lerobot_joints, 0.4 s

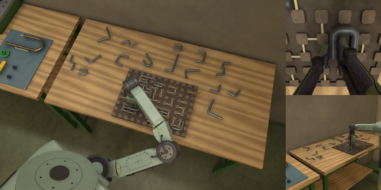R joints 44 110 -78 114 -67 92 141, 631 125 33, 0 0 -100, -93 -36 0, 13. Torso joints 580. Base. Camera 295 -263 1332, 29 27 -92, 63 -78 -3
{"j1.pos": 43.9, "j2.pos": 110.2, "j3.pos": -77.9, "j4.pos": 113.7, "j5.pos": -66.8, "j6.pos": 92.3, "j7.pos": 141.3, "grip.pos": 11, "t1.pos": 579.8, "forward.pos": 0.0, "left.pos": 0.0, "turn_left.pos": 0.0}

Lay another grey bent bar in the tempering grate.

{"j1.pos": 44.0, "j2.pos": 110.2, "j3.pos": -78.0, "j4.pos": 114.0, "j5.pos": -66.8, "j6.pos": 92.1, "j7.pos": 141.9, "grip.pos": 24, "t1.pos": 579.9, "forward.pos": 0.0, "left.pos": 0.0, "turn_left.pos": 0.0}
